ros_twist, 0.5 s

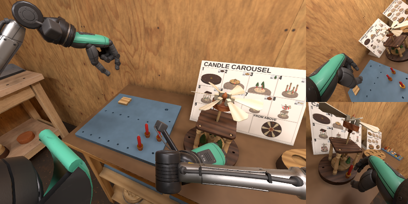R 399 89 100, 41 8 -91, 74 -61 28, 32, tips 15 23 124, 24 70 125, 6 70 125, -10 40 66, -22 39 60. L 375 427 335, 25 -7 -97, -93 26 -26, 10, tips 15 -29 124, 15 -65 125, 7 -43 74, -10 -40 66, -22 -39 59. Base. Head 36 32. Camera 108 53 509, 64 50 -58, 59 -80 -5

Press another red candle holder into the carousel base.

right_twist: {linear: {x: -0.022, y: 0.195, z: 0.055}, angular: {x: 0.13, y: -0.02, z: 1.26}}
right_gripper: {position: 0.032}
right_thumb: {thumb_x: 0.000, thumb_y: 0.000, thumb_z: 0.000}
right_index: {index_x: 0.000, index_y: 0.000, index_z: 0.000}
right_middle: {middle_x: 0.000, middle_y: 0.000, middle_z: 0.000}
right_ring: {ring_x: 0.000, ring_y: 0.000, ring_z: 0.000}
right_little: {little_x: 0.000, little_y: 0.000, little_z: 0.000}
left_twist: {linear: {x: 0.000, y: 0.000, z: 0.000}, angular: {x: 0.00, y: 0.00, z: 0.00}}
left_gripper: {position: 0.010}
left_thumb: {thumb_x: 0.000, thumb_y: 0.000, thumb_z: 0.000}
left_index: {index_x: 0.000, index_y: 0.000, index_z: 0.000}
left_middle: {middle_x: 0.000, middle_y: 0.000, middle_z: 0.000}
left_ring: {ring_x: 0.000, ring_y: 0.000, ring_z: 0.000}
left_little: {little_x: 0.000, little_y: 0.000, little_z: 0.000}
cmd_vel: {linear: {x: 0.000, y: 0.000}, angular: {z: 0.000}}
head: {pan: 0.00, tilt: 0.00}
